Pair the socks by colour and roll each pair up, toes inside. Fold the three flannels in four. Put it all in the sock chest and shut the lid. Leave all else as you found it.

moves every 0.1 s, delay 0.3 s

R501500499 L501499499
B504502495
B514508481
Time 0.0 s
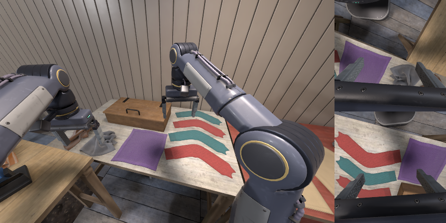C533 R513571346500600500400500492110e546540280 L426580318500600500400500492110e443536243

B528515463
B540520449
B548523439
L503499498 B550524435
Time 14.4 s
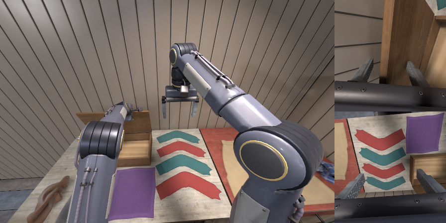C533 R513571346500600500400500492110e545540280 L436619418495567574505575434070e458556301

L500499501
L500499503500500500500
L500498507499500500500
L499498513
L499498517499500501500
L499498517498500501500
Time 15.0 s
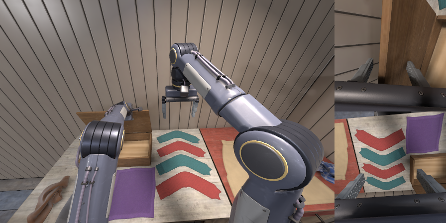C533 R513571346500600500400500492110e545540280 L436619419495566574506575434070e458557302

L499498514
L499498510
L500498507500500500500
hold
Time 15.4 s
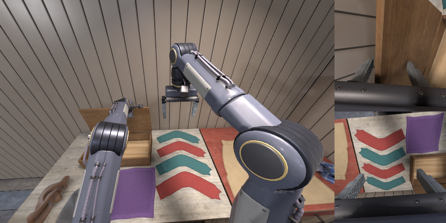C533 R513571346500600500400500492110e545540280 L435618425494569572505573431070e458563308

hold
hold
hold
hold
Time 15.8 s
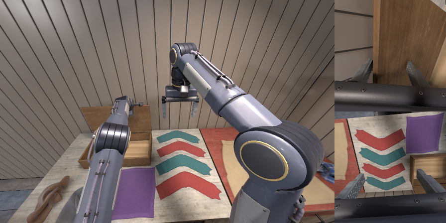C533 R513571346500600500400500492110e546540280 L435618429494569572505572431070e458567311

L500499500
L500499503
L500499505
L500499505
L499499505
L499499505500500499500
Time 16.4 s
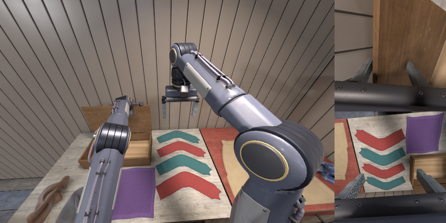C533 R513571346500600500400500492110e546540280 L435617430494569572505572431070e458567312

L500500505
L500500505
L500499504
L500499504
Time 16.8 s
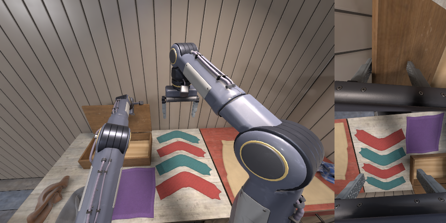C533 R513571346500600500400500492110e545540280 L435617432495570572505572431070e457570314

L500499505
L499500505
L499500505
L500500504
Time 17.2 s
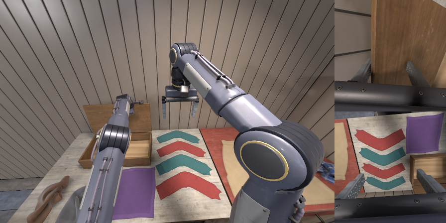C533 R513571346500600500400500492110e546540280 L435618435495570572505572431070e456572316

L500500504
L500500505
L500499499
hold
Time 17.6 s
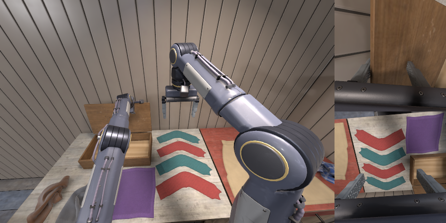C533 R513571346500600500400500492110e546540280 L435618437495570572506572431071e455576318

hold
hold
hold
hold
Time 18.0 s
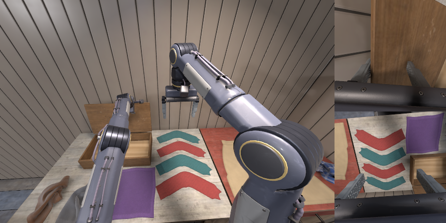C533 R513571346500600500400500492110e545540280 L434618437495570571506572430070e454576318

L501497496500500500509
L501494493500500500514
L501488488
L501484483
L502482481
L501482481
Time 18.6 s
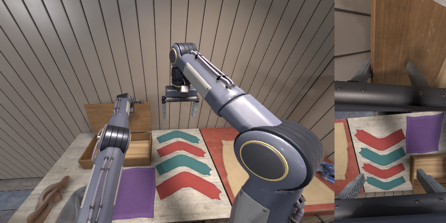C533 R513571346500600500400500492110e546540280 L435617436495570571506572430070e455574317

L501485484
L501489488
hold
L500498497
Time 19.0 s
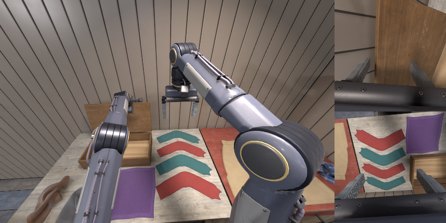C533 R513571346500600500400500492110e546540280 L435610429495570572505572431084e457566311

hold
hold
hold
hold
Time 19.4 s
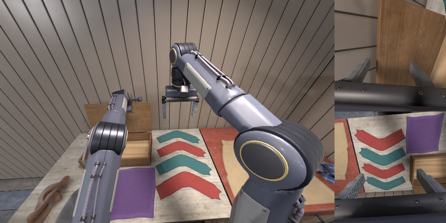C533 R513571346500600500400500492110e545540280 L435608426495570572506572431084e457563308

R506505503500501500500 L506500495499502501500
R513513509500503500492 L513501491497505502496
R523522516500504500500 L521504486495509504500
R529529520500505500486 L527507482493511505492
R531533522500506500500 L529511480492512505500
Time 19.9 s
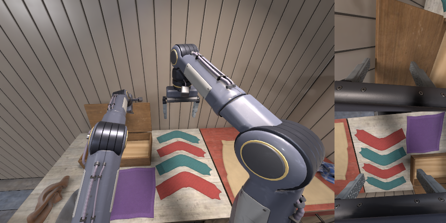C533 R514572347500600500400500493110e546540280 L437608425496570571504571430084e458562307

R529534522501506500480 L529513480491513504489
R528535521501507500500 L527515481491513504500
R527534520501506500494 L525516482492512505500
R526535519500506500500 L525518483492512505500
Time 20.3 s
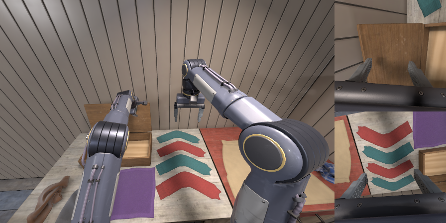C533 R526585356500600499400500501091e549540282 L448612418502577563487563423073e460559304

R524536519500506500495 L525519483491513505494
R522536518501506500500 L523521484491513505500
R522537517501506500494 L523522484492513504500
R522538516500506500500 L522524485492512504500
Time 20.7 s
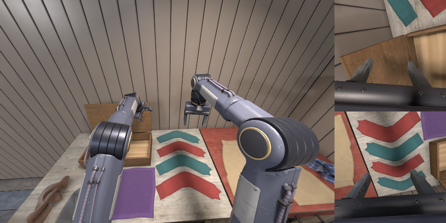C533 R537601365500600499401500510079e551542287 L459619411507585552468552420068e463559303

R521538516500506500494 L520524486492512505494
R519539516501507499500 L520526487491513505500
R518539516501507499495 L519526488491513505497
R516539514501506500500 L517527489492512505500e511517512
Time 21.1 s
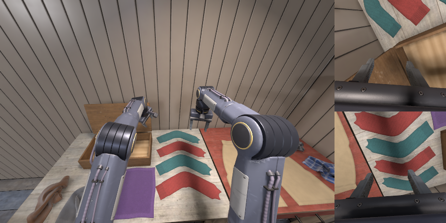C533 R546617373499600499402500519067e552546294 L468629405509591540451539422062e465560304

R515540514500506500494 L517528490492512504497e512519512
R514540513500506500500 L517528490492513504500
R512540512501506500497 L515528492492512505500
R511541511501505500500 L514530493493511504500
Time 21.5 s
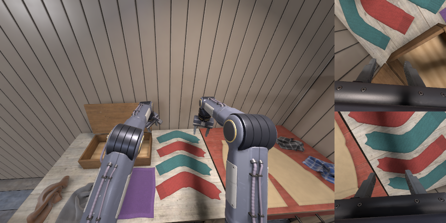C533 R554634380500600500404500528056e552551303 L476641401508596527434526429055e469566307

R510542510501504500497 L513532493494509503495
R510543510500504500500 L512535494494508503500
R510544509500504500497 L512539494495508503497
R509545509501504500500e499529523 L511543495495508503500
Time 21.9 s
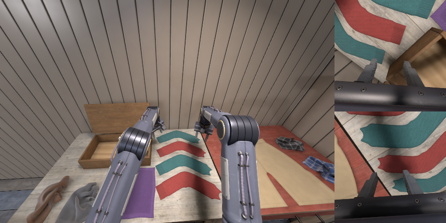C533 R559652385500600500407500536050e553559312 L483653398506599515422514439050e473574312

R507545508501503500500 L510544496495507503500
R505541507501503500500 L508542497496506502500
R504535506500503500497 L507537497497506502497
R503526503 L505528497497505502500
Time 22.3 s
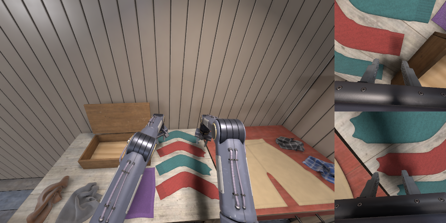C533 R563671389500600500409500541047e553570322 L488671396502600506415505448047e476585317

R501518502501501500500 L503519498498503501500
R500509500 L500509499
hold
hold
